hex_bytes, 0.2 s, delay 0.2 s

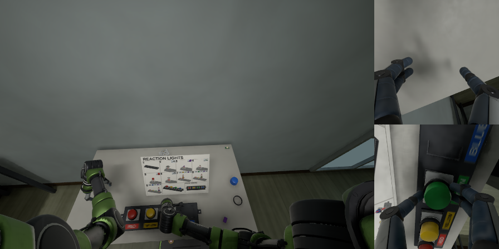R -104 969 152, 1 100 0, 31 0 -95, 49, tips 0 -33 145, 12 34 146, -12 33 146. L -535 923 253, 0 100 0, -56 0 -83, 93, tips 0 55 145, 12 -55 147, -12 -54 146. Base. Camera 1025, 0 75 66, 100 0 0

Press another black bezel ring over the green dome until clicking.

7FD80182180080080095C8007A380F80086A80E80085C80D800800800800800800421800800800800800800800800800800800800
